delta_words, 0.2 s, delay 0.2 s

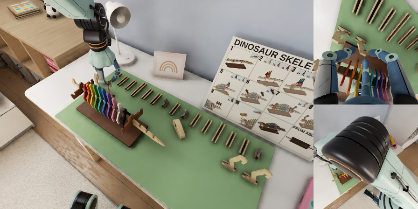R -195 485 523, 0 100 0, 81 0 -58, 32, tips 0 -35 147, 16 9 147, -16 9 146. Base. Camera 600, 0 78 63, 100 0 0

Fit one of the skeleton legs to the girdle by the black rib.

R right 1 down 14 tipaway 0 open 1t500500500i500500500m500500500 B500500500
